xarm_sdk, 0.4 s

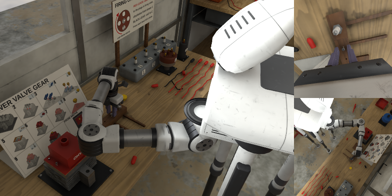R 658 -199 58, 0 0 -100, -96 29 0, 26. Base. Camera 256 667 957, 20 -74 -64, -95 -30 5
arm.set_servo_cartesian([658.4, -199.0, 57.5, -179.9, -0.1, -106.6])
arm.set_gripper_position(197)
base.move(0.0, 0.0, 0.0)

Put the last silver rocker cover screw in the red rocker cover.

arm.set_servo_cartesian([658.4, -199.0, 57.5, -179.9, -0.2, -106.5])
arm.set_gripper_position(0)
base.move(-0.1, -0.2, 0.0)
